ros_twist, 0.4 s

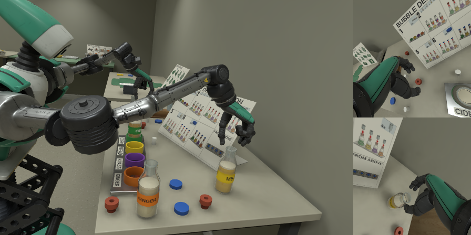R 736 -258 975, 0 0 -100, 100 0 0, 50, tips 15 14 124, 24 79 126, 7 80 125, -10 41 66, -21 39 60. L 506 210 988, 0 0 -100, -90 -43 0, 51, tips 15 -14 124, 24 -79 126, 6 -80 125, -10 -41 65, -21 -40 59. Base. Camera 385 -835 1231, 26 92 -30, 96 -24 12

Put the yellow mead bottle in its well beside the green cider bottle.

right_twist: {linear: {x: 0.002, y: -0.001, z: -0.070}, angular: {x: 0.00, y: 0.00, z: 0.00}}
right_gripper: {position: 0.038}
right_thumb: {thumb_x: 0.000, thumb_y: 0.013, thumb_z: 0.000}
right_index: {index_x: 0.000, index_y: -0.018, index_z: 0.001}
right_middle: {middle_x: 0.000, middle_y: -0.017, middle_z: 0.000}
right_ring: {ring_x: 0.000, ring_y: 0.000, ring_z: 0.000}
right_little: {little_x: 0.000, little_y: 0.000, little_z: 0.000}
left_twist: {linear: {x: 0.000, y: 0.000, z: 0.000}, angular: {x: 0.00, y: 0.00, z: 0.00}}
left_gripper: {position: 0.051}
left_thumb: {thumb_x: 0.000, thumb_y: 0.000, thumb_z: 0.000}
left_index: {index_x: 0.000, index_y: 0.000, index_z: 0.000}
left_middle: {middle_x: 0.000, middle_y: 0.000, middle_z: 0.000}
left_ring: {ring_x: 0.000, ring_y: 0.000, ring_z: 0.000}
left_little: {little_x: 0.000, little_y: 0.000, little_z: 0.000}
cmd_vel: {linear: {x: 0.000, y: 0.000}, angular: {z: 0.000}}
